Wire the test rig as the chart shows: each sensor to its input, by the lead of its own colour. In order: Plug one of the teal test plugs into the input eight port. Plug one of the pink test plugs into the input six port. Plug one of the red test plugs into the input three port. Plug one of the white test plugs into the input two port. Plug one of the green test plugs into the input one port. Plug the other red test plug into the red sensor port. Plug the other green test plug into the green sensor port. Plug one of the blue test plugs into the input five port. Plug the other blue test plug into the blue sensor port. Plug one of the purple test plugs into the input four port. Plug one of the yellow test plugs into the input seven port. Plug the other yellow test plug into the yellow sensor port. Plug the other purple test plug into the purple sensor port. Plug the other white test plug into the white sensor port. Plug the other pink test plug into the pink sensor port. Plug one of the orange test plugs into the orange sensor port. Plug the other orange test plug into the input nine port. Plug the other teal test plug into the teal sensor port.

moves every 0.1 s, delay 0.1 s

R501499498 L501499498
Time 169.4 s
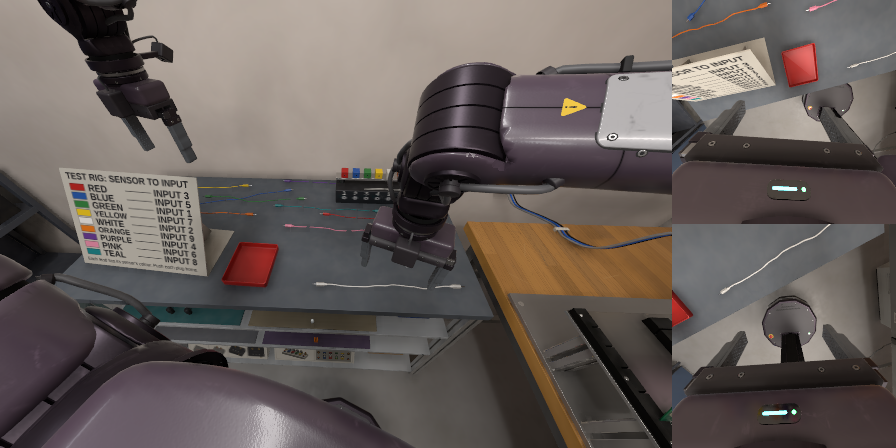C546 R528590304500600499592500461110e587505259 L415557353500600500592500461110e414491277 E524546

B501500496
B505502485
R501500499 B510503471
B514505457
B517505446
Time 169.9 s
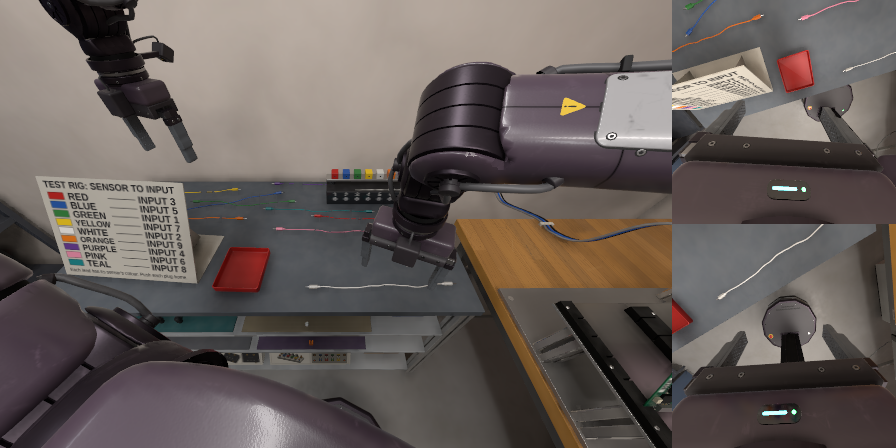C546 R528589304500600499592499461110e586505260 L416557354501600500592499461110e414491276 E524546

B521506437
B523507431
B523507428
B523506429
B522506433
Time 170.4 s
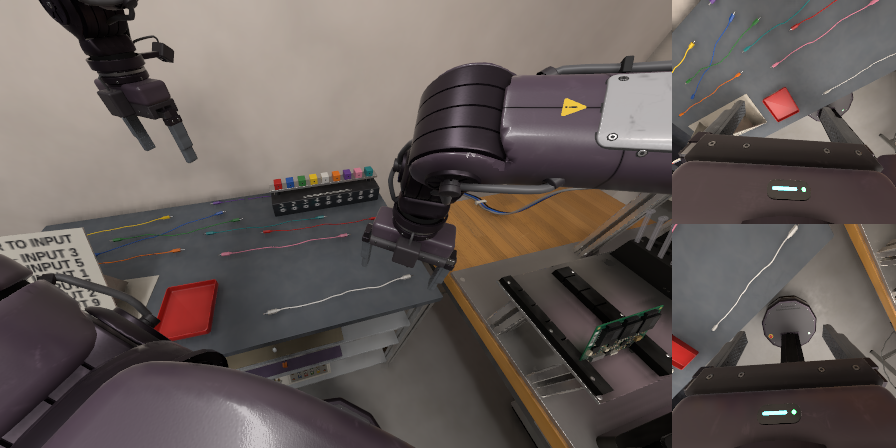C546 R528590304500600499592499461110e586505259 L415557353500600499592499461110e412491273 E524546

B519506440
B516505449
B513504461
B508502475
B503501489
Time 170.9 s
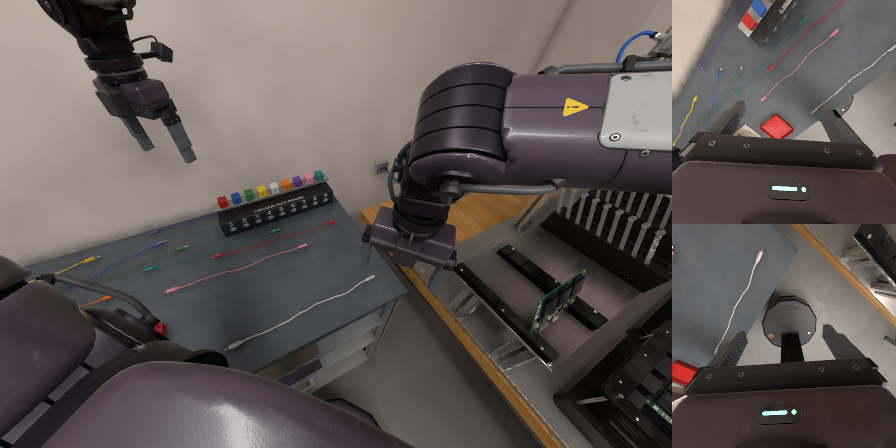C546 R528590303500600499592500461110e586505258 L415557353500600499592500461110e413491275 E524546

hold
hold
hold
hold
hold
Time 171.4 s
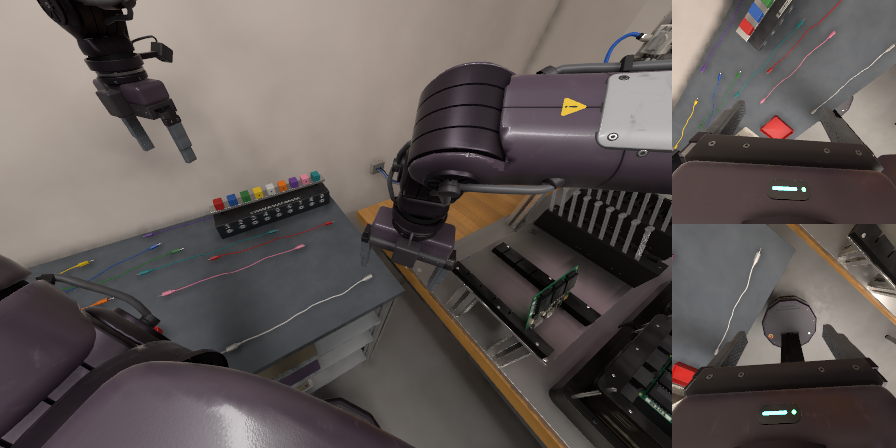C546 R528589304500600499592499461110e587505259 L415557353500600500592499461110e414491277 E524546

hold
hold
hold
hold
E501500
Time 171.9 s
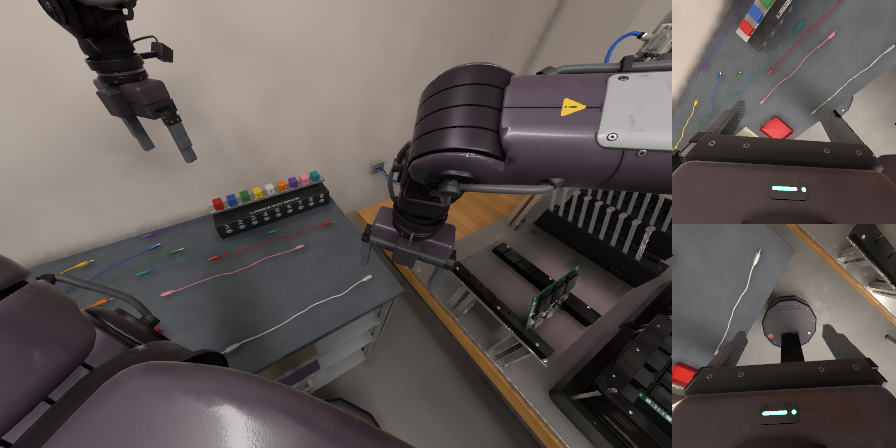C546 R528590304500600499592499461110e587505259 L415557353500600500592500461110e414491277 E524546

E516499
E540498
E563497
E570497
E554498
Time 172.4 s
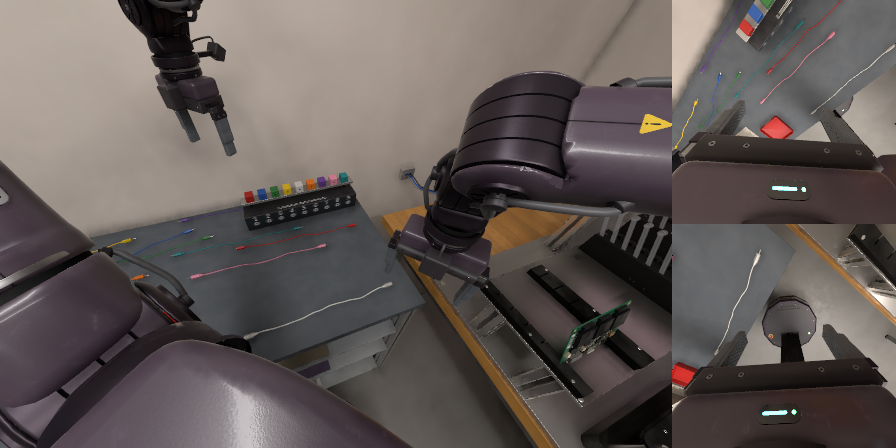C546 R541590298500600499584499445110e590505243 L439557366500600500584500445110e424491291 E534545

hold
hold
hold
hold
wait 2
R502500495500502500500 L502503500501501500500
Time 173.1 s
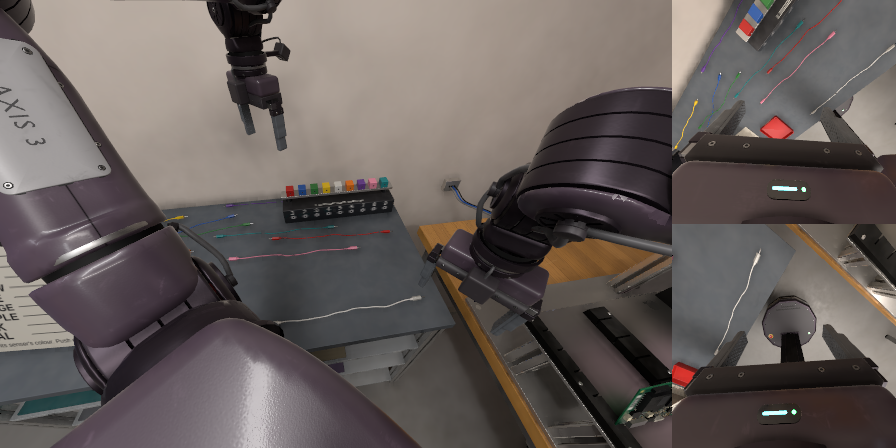C545 R551590291500600499575499433110e592505229 L459557374500600500575500433110e434491302 E542545

R505500490500504500500e501495492 L505508501501503499490e499502503
R510499484500506500500e501489482 L509515504502505498500e495506505
R513498477501509500500e505490475 L512522507503508497480
R517498469501513500500e509491467 L517530510504510496500
R520498463500515500500e512495463 L521536513504512495479
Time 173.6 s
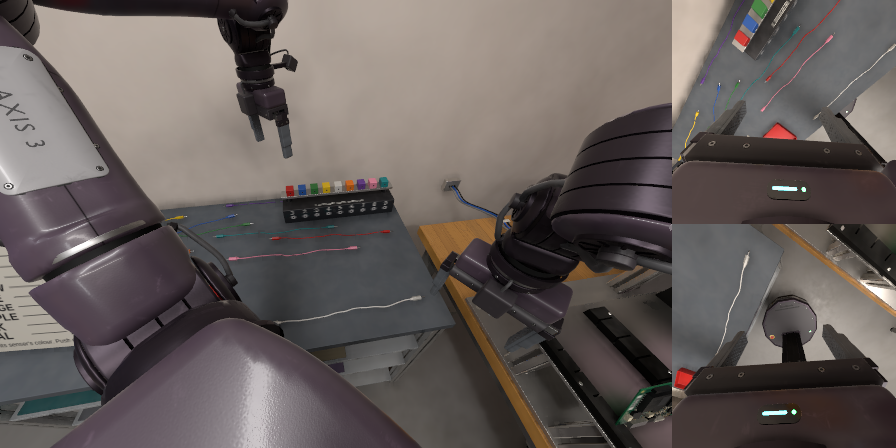C545 R555590285500600499568500427110e593502222 L463564376503600502569499428100e431494304 E542545

R523497461500516500500e516502462 L522539514504513495500
R524498462500516500500e517506461 L522540514504513495489
R524499462499516500500 L522539513504513494500
R523499463499516500500e510507461 L522539513504513494489
R520499468500514500500e506506464 L522539513504513494500
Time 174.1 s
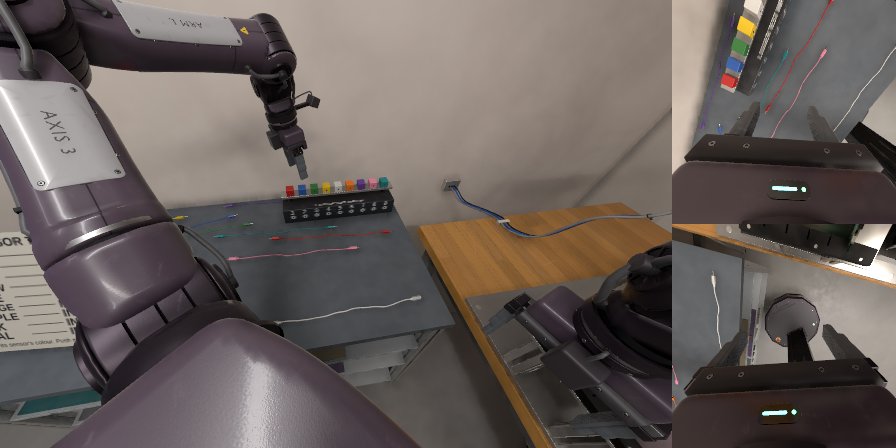C545 R567589265500600500543500410110e602503199 L475586385513599506550499413068e426504314 E542545

R516499474500511500500e504507472 L521538512504513493490
R511499481499508500500 L521538512503513493500
R507499488499504500500 L521539512502513494491
R504500494500502499500 L521539512502512494500
L519539510502511494495
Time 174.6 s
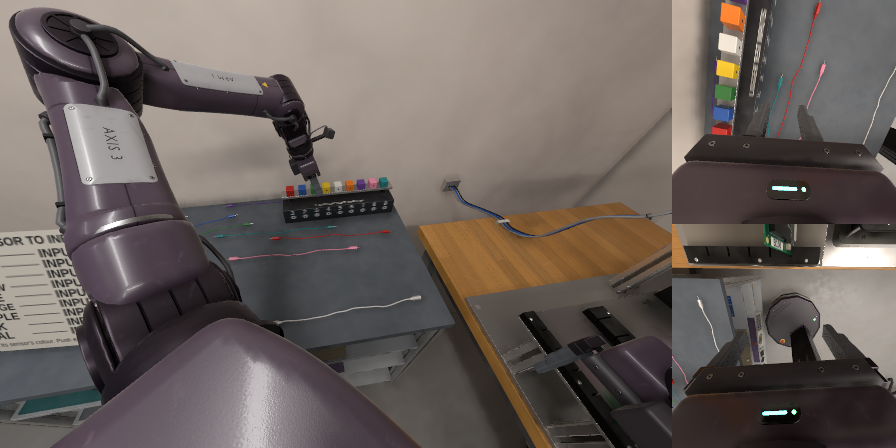C545 R575589253499600499525500403110e605507185 L487608392526596506527499404038e429515325 E542545

R500499498500500500500 L514540508502508495500
R499499498 L509542506502506496500
L505538503
L501532500
L500522499
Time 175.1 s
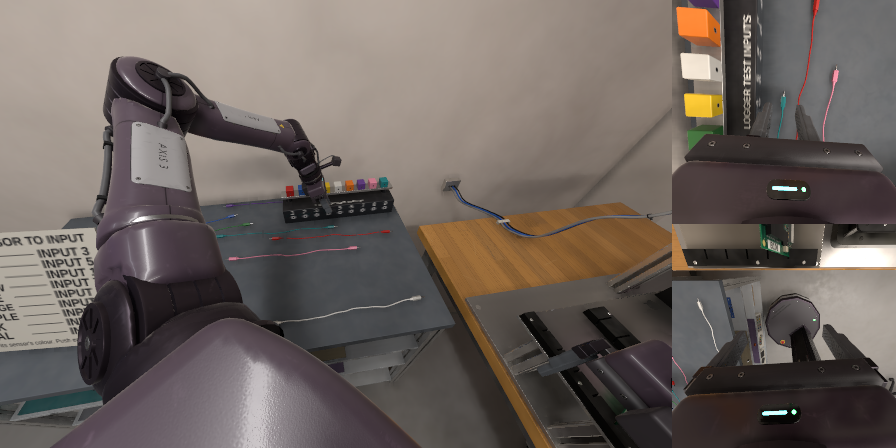C545 R575589253500600500525500403110e604507184 L494630396534594504513499401033e435527334 E542545

L500512498
L500504498
hold
hold
hold
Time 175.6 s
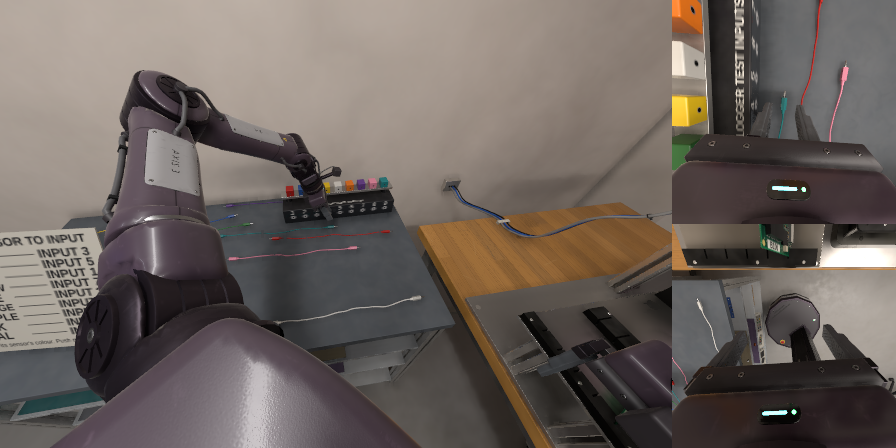C545 R575589253500600499525500403110e604507184 L494637397534594505513500401033e436530336 E542545

hold
R501499498 L500498498
R501499497
L499498498
L499498498
hold
L500499498
L500500498
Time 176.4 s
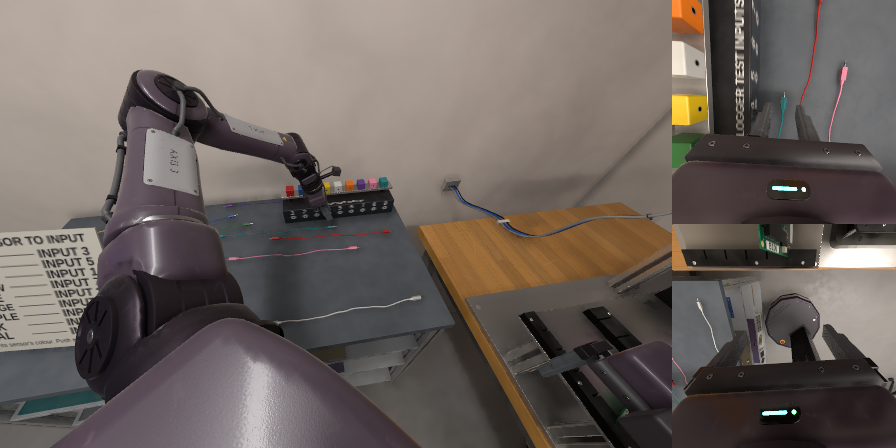C545 R575589252500600499525500403110e604507184 L494637396534594505513500401033e436530335 E542545

L500502498
L500504499
L500507499
L500511499
L500515499
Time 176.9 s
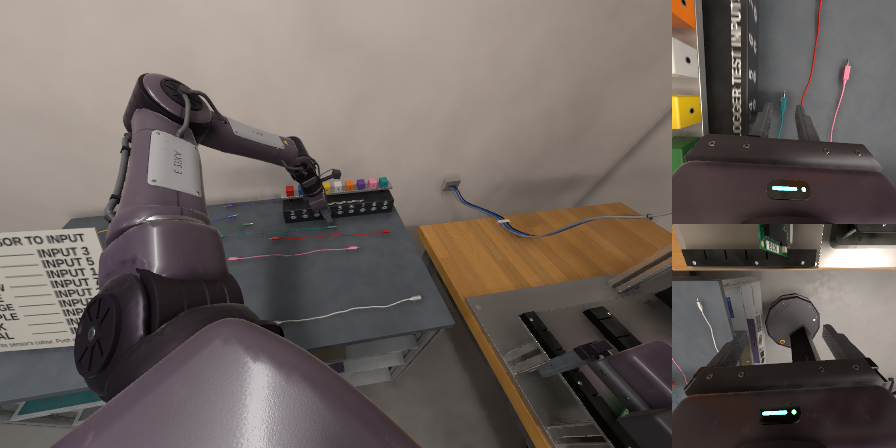C545 R575589252500600499525500403110e604507184 L494641396534594504513500401033e437532336 E542545

L500516499
L500517499500500501500
L500515499
L500513498
L500509498
